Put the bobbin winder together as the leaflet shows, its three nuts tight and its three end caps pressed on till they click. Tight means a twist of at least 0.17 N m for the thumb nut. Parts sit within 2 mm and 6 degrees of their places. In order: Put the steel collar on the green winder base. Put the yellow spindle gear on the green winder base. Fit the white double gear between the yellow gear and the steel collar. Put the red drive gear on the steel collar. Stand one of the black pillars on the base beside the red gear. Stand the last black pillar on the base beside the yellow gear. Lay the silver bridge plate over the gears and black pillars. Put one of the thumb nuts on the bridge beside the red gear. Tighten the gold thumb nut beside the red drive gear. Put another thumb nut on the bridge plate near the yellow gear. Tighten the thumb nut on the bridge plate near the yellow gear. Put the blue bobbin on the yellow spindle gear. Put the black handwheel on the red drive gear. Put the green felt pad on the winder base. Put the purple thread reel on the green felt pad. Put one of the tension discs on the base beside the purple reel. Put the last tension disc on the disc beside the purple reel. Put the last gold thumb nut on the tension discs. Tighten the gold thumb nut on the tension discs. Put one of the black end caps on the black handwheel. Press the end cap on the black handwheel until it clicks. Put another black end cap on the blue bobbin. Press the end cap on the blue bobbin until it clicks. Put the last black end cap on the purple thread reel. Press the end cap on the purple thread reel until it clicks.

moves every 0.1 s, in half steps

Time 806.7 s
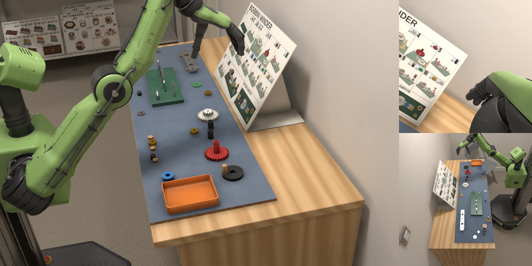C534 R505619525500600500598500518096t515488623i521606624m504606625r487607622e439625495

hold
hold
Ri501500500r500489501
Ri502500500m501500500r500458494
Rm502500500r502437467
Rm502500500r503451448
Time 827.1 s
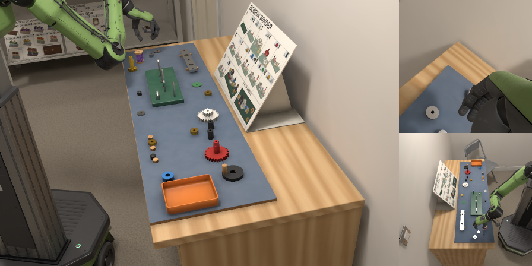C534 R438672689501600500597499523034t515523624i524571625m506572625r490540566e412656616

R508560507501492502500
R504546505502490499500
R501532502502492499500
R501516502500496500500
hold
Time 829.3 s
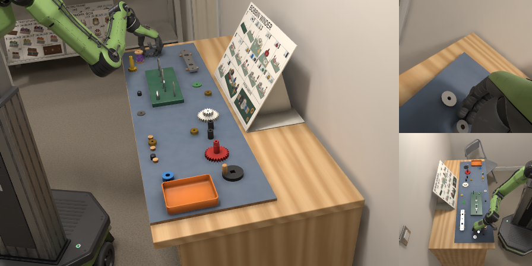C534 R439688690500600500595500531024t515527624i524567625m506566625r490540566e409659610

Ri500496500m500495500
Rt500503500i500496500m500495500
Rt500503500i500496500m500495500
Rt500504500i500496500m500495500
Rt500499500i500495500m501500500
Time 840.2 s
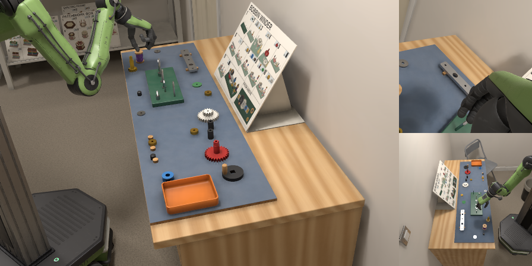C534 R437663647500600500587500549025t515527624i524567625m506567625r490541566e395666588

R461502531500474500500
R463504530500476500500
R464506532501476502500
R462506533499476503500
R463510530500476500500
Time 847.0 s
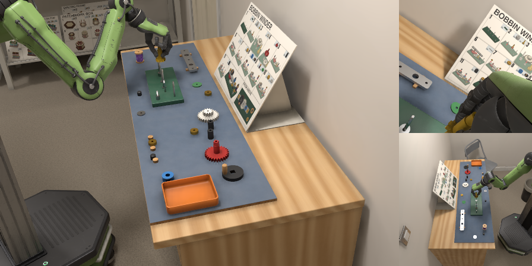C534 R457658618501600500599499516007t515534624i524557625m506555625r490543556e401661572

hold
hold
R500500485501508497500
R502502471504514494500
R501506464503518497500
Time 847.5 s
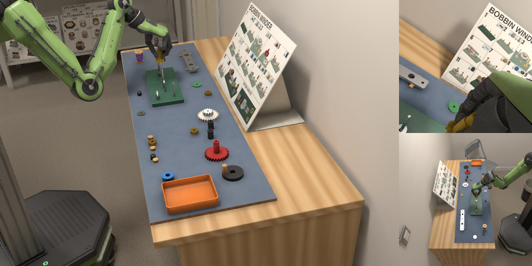C534 R457658615503600501599497511007t515534624i524557625m506555625r490543556e401662569

R503510468502516499500
R503514479500510500500
R502514490
hold
hold
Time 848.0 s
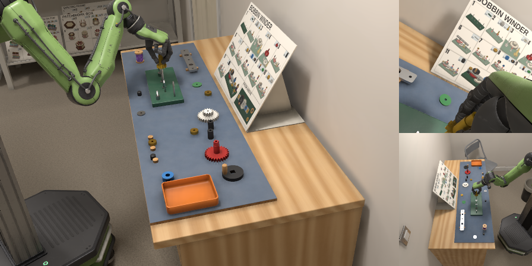C534 R458661611503600502600497503007t515534624i524557625m506555625r490543556e400662563

R500500500
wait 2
R500504500
R500506500
R500508500
R500510500
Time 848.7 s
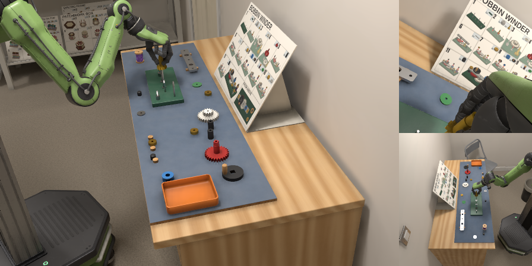C534 R458662611503600502600497503007t515534624i524557625m506555625r490543556e399662563

R500512500
R498512501
R498512501t502509498i498493498r500501500
R500512500
R500512500498498501500
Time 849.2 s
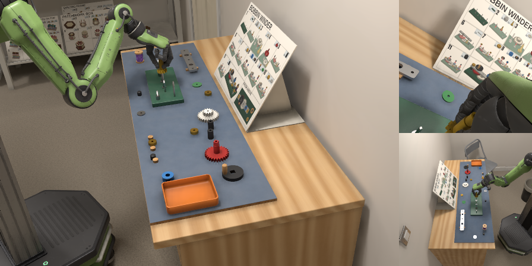C534 R458666611503600502600497504007t515534624i524557625m506555625r490543555e397663561

R500512500
R498510501
R498510501
R500512500500498500500
R500512500
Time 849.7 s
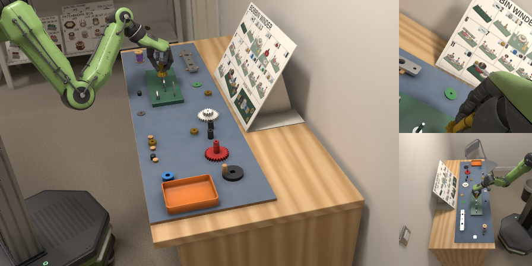C534 R458669610502600501600498505007t515534624i524557625m506555625r490543555e396664560

R500512500
R500512500
R500512500
R498512501500498500500
R498512501
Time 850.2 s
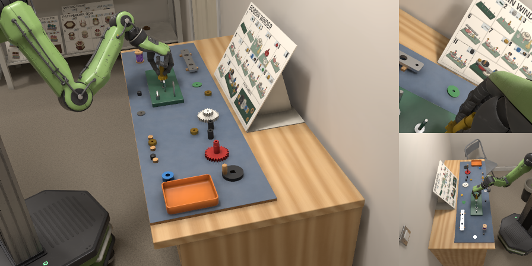C534 R458672611502600501600498506007t515534624i524557625m506555625r490543555e394664559

R500510500
R500510500
R500512500500498500500
R500512500t502509497m500498499
R500512500500498500500
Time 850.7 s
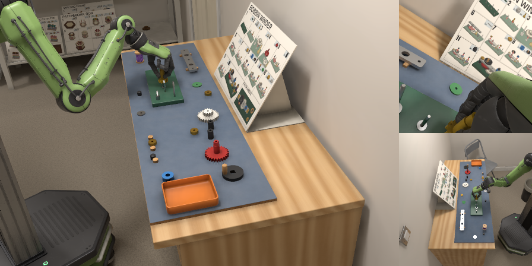C534 R458675610502600501600498507007t515534624i524557626m506555625r490543555e392665558

R498512501
R498512501
R500510500502498499500
R500510500
R500510500500498500500
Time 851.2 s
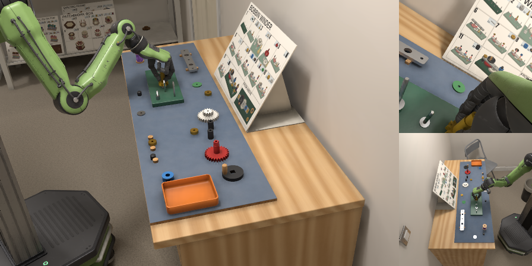C534 R458678610503600502600497509007t515534624i524557626m506555625r490543555e391666557

R500512500
R500512500500498500500
R500512500
R500508500
hold
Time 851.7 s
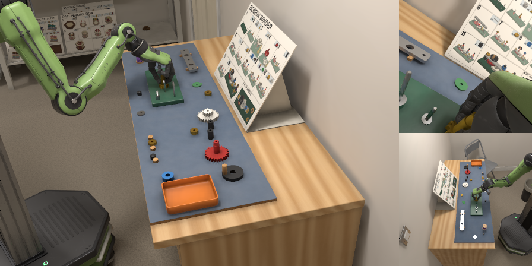C534 R458680610503600502599497510007t515534624i524557625m506555625r490543555e389666556

Rt502510497i498492497
Rt502512497m500497499
hold
Rt501505499i500496499m500499500
R501500502t500499500i501500500m500501500
Rt500498500i500502500m500502500
R500500500t500497500i499503500m500503500
R500488500t500496500i500504500m500504500
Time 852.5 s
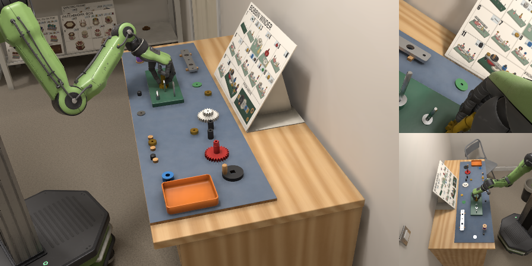C534 R458680611502600502599497510012t515532624i524559626m506558625r490543555e389666557

R500472500498504501500t500494500i500507500m500508500r500498503
R502450499499506503500t500497500m500507500r500499505
R504432498499510503500m500505500r500499505
R524430491499518503500r500499506
R553444477499528503500r500499505
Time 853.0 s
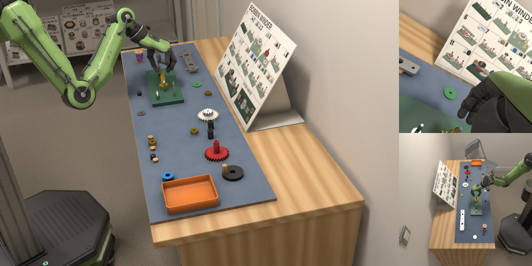C534 R460667610501600501600499501023t515527624i524566626m506566625r490542562e398663561

R577468467499532503500r500499504
R588486461498532501500
R589498459498530501500
R589500459500528500500
R577500462499522498500
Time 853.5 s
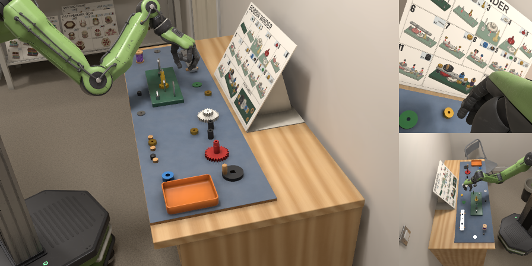C534 R482663601499600500596501473024t515528624i524566626m506566625r490541566e413653562

R559500470499514498500
R535500481499508498500
hold
hold
hold
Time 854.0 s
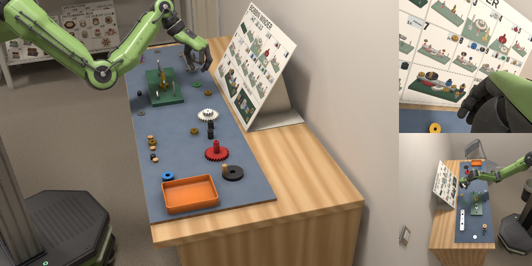C534 R490663597500600500594500467024t515528624i524566626m506566625r490541566e416649562

hold
B500500492
B500500477
R499500498 B500500458
B500500446
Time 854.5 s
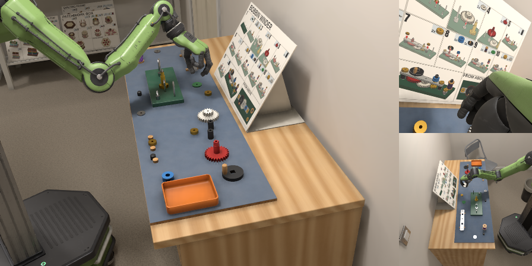C534 R490663586500600500592500461024t515528624i524566626m506566625r490541566e414649556

B500500445
R500500500 B500500454
B500500472
hold
R500500504
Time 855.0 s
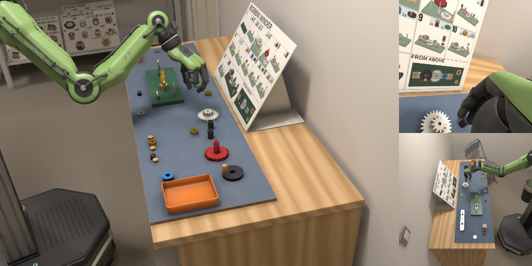C534 R487663562500600500586500449024t515528624i524566626m506566625r490541566e408649543

hold
hold
hold
R508512498500498500500t500497500i500503500m500503500
R517526499t500488500i500511500m500512500
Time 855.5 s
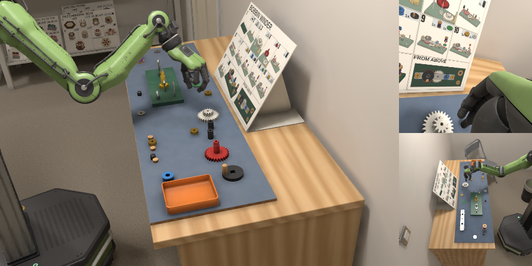C534 R488664563500600500586500450025t515527624i524567626m506567625r490541566e408649544

R527544496500496500500i500511500
R535552495500494500500
R531554495500492500500
R524546495499494498500
R514536496499496498500
